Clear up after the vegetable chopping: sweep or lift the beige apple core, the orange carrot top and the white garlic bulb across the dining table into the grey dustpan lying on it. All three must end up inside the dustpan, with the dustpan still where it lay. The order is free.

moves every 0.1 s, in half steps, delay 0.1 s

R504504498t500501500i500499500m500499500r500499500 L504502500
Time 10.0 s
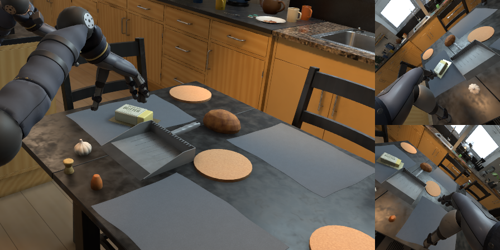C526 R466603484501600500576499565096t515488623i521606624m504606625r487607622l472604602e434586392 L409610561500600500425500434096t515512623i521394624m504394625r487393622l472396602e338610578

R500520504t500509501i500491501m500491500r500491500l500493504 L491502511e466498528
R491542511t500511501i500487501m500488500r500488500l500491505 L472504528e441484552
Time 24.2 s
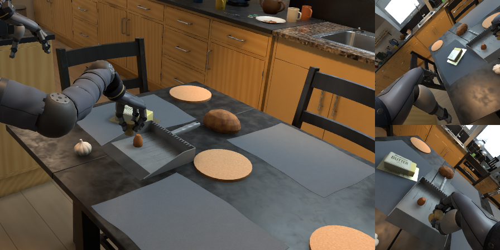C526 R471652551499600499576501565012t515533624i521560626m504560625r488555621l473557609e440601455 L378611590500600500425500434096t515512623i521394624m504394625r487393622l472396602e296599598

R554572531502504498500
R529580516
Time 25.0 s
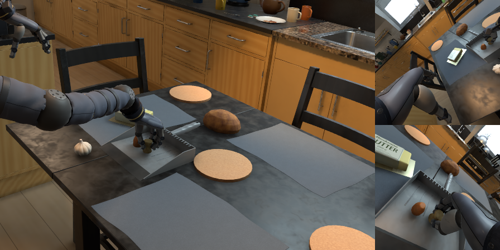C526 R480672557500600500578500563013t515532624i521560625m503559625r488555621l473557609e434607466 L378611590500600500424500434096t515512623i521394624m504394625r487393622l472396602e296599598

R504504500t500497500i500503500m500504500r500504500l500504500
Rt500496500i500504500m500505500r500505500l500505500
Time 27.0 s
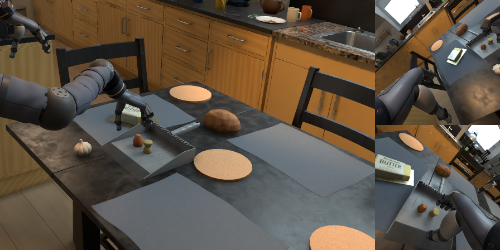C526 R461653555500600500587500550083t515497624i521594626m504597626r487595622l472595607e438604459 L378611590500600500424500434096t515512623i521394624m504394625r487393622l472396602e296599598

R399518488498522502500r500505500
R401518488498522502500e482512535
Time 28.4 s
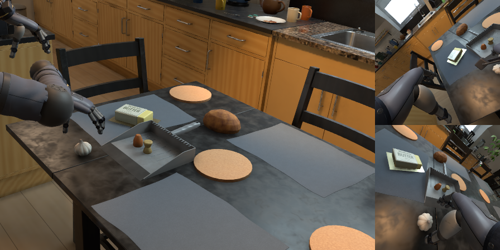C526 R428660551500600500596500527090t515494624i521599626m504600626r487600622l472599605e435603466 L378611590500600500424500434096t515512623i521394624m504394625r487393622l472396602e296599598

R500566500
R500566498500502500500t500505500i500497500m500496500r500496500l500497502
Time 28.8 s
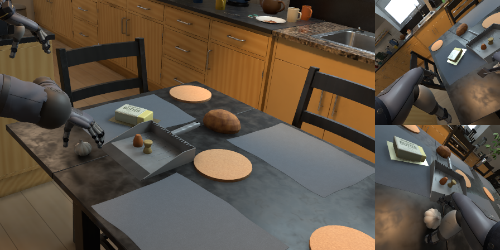C526 R428673551500600500596500526083t515498624i521595626m504596626r487596622l472597606e433607468 L378611590500600500425500434096t515512623i521394624m504394625r487393622l472396602e296599598

R502522500t500505500i500497500m500495500r500495500
R502510498t500502501m499500500r500497500l501496502
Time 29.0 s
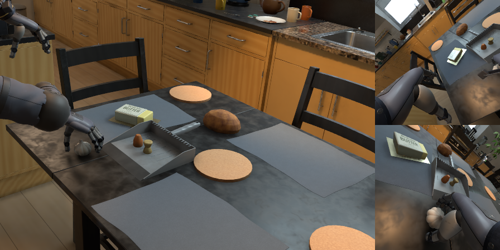C526 R428675551500600500596500526075t515501624i521590626m504590626r487593622l472595607e432608468 L378611590500600500425500434096t515512623i521394624m504394625r487393622l472396602e296599598

Rt500507501i500499500m500499500r500497500
Rt500503500i500498500m500497500r500497500l500498501
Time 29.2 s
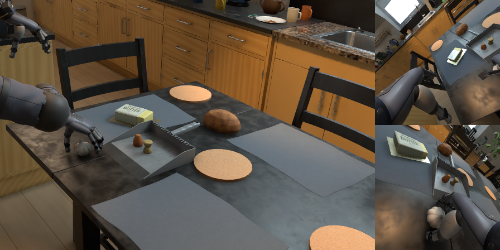C526 R428676551500600500596500526074t515502625i521592626m504591626r487590622l472593608e432608468 L378611590500600500425500434096t515512623i521394624m504394625r487393622l472396602e296599598

Rt500509500i500490500m500488500r500490500l500492501
Rt500508500i500490500m500488500r500488500l500486501
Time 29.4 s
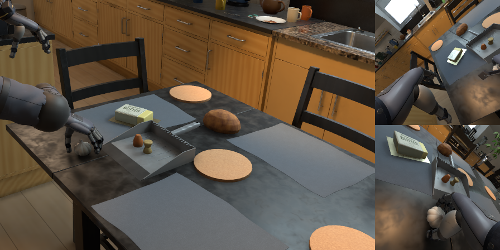C526 R428676551500600500596500526067t515506625i521589626m504587626r487588622l472591609e432608468 L378611590500600500425500434096t515512623i521394624m504394625r487393622l472396602e296599598

Rt500509500i500490500m500488500r500488500l500486501
Rt500509500i500489500m500494500r500495500l500490500
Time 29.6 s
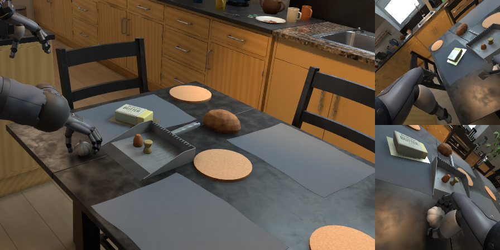C526 R428675551500600500596500526052t515512625i521580626m504578626r487578622l472578609e432608468 L378611590500600500425500434096t515512623i521394624m504394625r487393622l472396602e296599598

Rt500503500i500495500m500498500r500495500
Rt500496499m500500499r500496500
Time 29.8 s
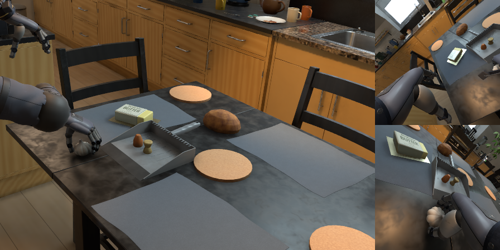C526 R428675551500600500596500526050t515513625i521577626m504577626r487577622l472575609e432608468 L378611590500600500425500434096t515512623i521394624m504394625r487393622l472396602e296599598

Rt500503499i500498499m500497499r500495500l500498500
Rt500510499i500495499m500496499
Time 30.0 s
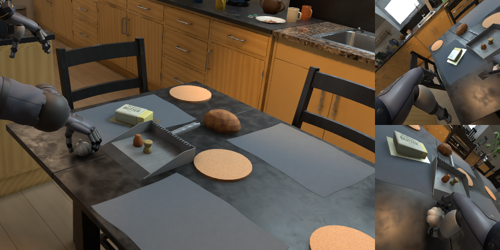C526 R428675550500600500596500526051t515511624i521577626m504577625r487573622l472574609e432608468 L378611590500600500424500434096t515512623i521394624m504394625r487393622l472396602e296599598

Rt501517498i499494499m500495499
Rt501515498
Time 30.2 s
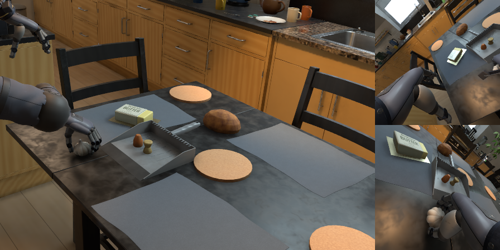C526 R428675551500600500596500526049t515513624i521576625m504577625r487572622l472574609e432608468 L378611590500600500424500434096t515512623i521394624m504394625r487393622l472396602e296599598

R502498500t501515498i499492499m500493499r500497500l500497500
R502478500i500491499m500492499
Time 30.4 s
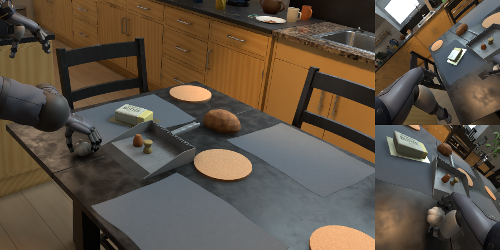C526 R428675551500600500596500526048t516514624i521577626m504577625r487571622l472573609e432608468 L378611590500600500424500434096t515512623i521394624m504394625r487393622l472396602e296599598

R504454500500498500500
R510428499500490500500t500514498
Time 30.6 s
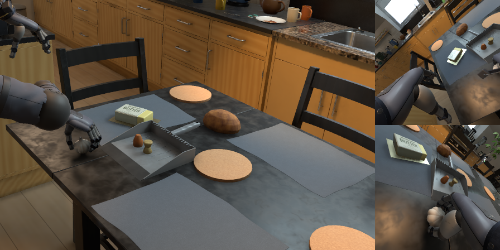C526 R428668551500600500596500528048t516514624i521576626m503576626r488569622l472571609e434606467 L378611590500600500425500434096t515512623i521394624m504394625r487393622l472396602e296599598

R518414497500484500500
R548420497500480500500
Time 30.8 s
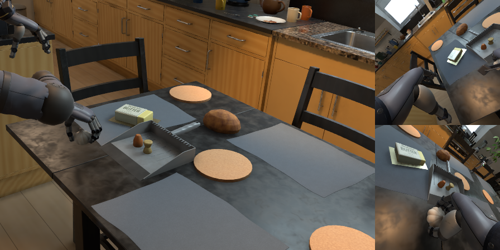C526 R430660550501600500594499533048t516513624i521576626m503576626r488569622l472571609e437600465 L378611590500600500425500434096t515512623i521394624m504394625r487393622l472396602e296599598

R576442495500478502500
R597470492500478502500
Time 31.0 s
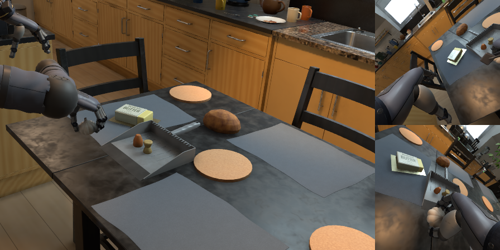C526 R437653550500600500591500541048t516513624i521576626m503576626r488569622l472571609e441595460 L378611590500600500424500434096t515512623i521394624m504394625r487393622l472396602e296599598

R607492493500478500500
R611502493500478500500
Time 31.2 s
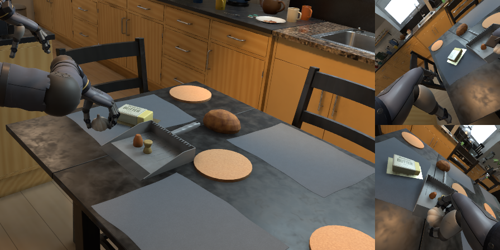C526 R449651549500600500588500548048t516513624i521576626m503576626r488569622l472571609e443592456 L378611590500600500424500434096t515512623i521394624m504394625r487393622l472396602e296599598

R611502491500478500500
R611502491500478500500
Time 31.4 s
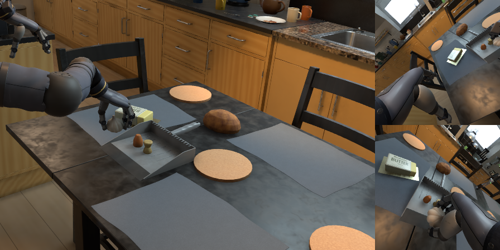C526 R461651548500600499583500555048t516513624i521576626m503576626r488569622l472571609e444591452 L378611590500600500424500434096t515512623i521394624m504394625r487393622l472396602e296599598

R609506493502478500500
R607516493502478500500
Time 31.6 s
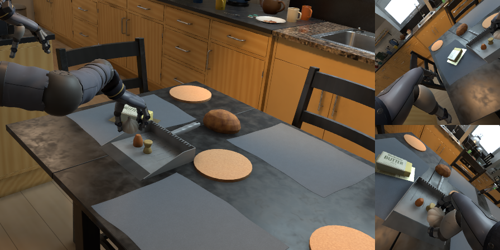C526 R472651548500600500578500562048t516513624i521576626m503576626r488569622l472571609e444590451 L378611590500600500425500434096t515512623i521394624m504394625r487393622l472396602e295599598

R601530492500478500500
R578558495500478500500
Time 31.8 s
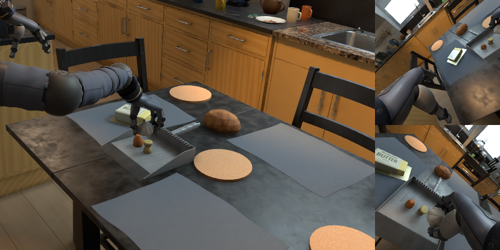C526 R483653547500600500573500569048t516513624i521576626m503576626r488569622l472571609e444591453 L378611590500600500425500434096t515512623i521394624m504394625r487393622l472396602e295599598

R552580499502480500500
R526584502500488500500
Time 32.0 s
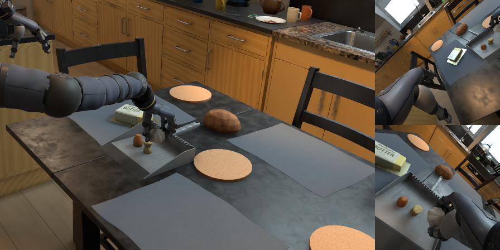C526 R489661546500600500567500574048t516513624i521576626m503576626r488569622l472571609e442595456 L378611590500600500425500434096t515512623i521394624m504394625r487393622l472396602e295599598

R510576501500496500500
R502558502
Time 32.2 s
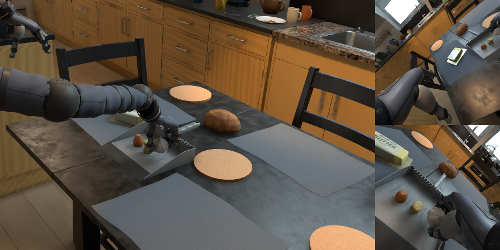C526 R490669546500600500566500576048t516513624i521576626m503576626r488569622l472571609e440599459 L378611590500600500425500434096t515512623i521394624m504394625r487393622l472396602e295599598

R502540502t499511499i500494499m501495498
R504522502t500504500i500498500m500498500
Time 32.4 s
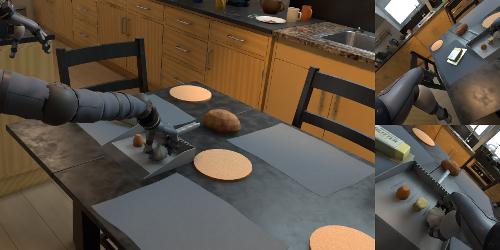C526 R490673547500600500566500575048t516513624i521576626m504576626r488569622l472571609e439601460 L378611590500600500425500434096t515512623i521394624m504394625r487393622l472396602e295599598

Rt500499500i500501500m500501500r500501500l500501500
Rt500498500i500502500m500502500r500503500l500503500
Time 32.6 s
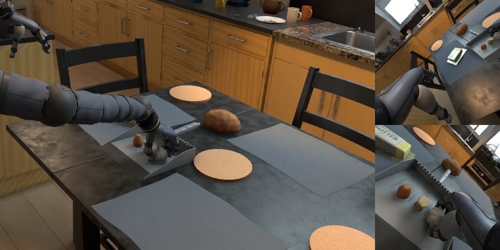C526 R490674546500600500566500575050t515512624i521576626m504577626r488569622l472571609e438601461 L378611590500600500425500434096t515512623i521394624m504394625r487393622l472396602e296599598

Rt500497500i500504500m500503500r500504500l500504500
Rt500496500i500504500m500504500r500505500l500505500
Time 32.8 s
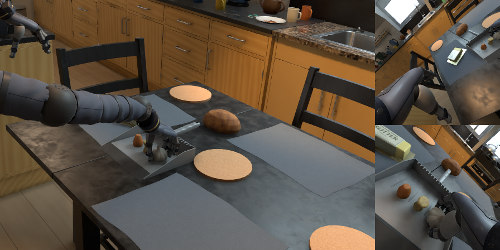C526 R490674546500600500566500575053t515511624i522578626m504578626r487571622l472573609e438601461 L378611590500600500424500434096t515512623i521394624m504394625r487393622l472396602e296599598

Rt500490500i500513500m500513500r500514501l500518499
Rt500492500r500514501
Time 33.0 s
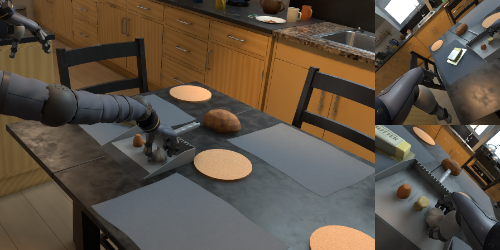C526 R490674546500600500566500575060t515507624i522582626m504582626r487576622l472579610e439601461 L378611590500600500424500434096t515512623i521394624m504394625r487393622l472396602e296599598

Rt500495500r500514500l501512499
Rr500509499
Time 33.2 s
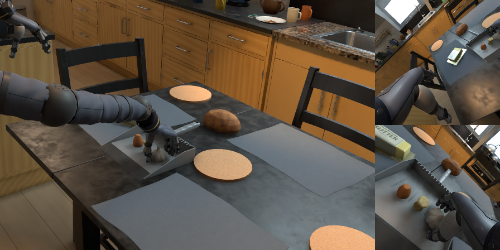C526 R490674546500600500566500575073t515502624i522590626m504590626r487586623l472591609e439601461 L378611590500600500424500434096t515512623i521394624m504394625r487393622l472396602e296599598

Rl500502499
hold
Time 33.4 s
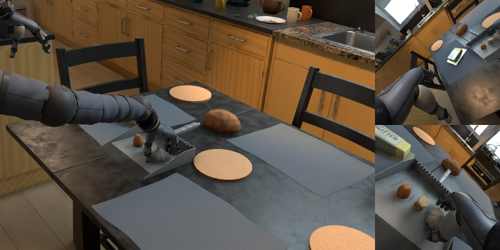C526 R490674546500600500566500575074t515502624i522591626m504591626r487591622l473591609e439601461 L378611590500600500424500434096t515512623i521394624m504394625r487393622l472396602e296599598

hold
hold
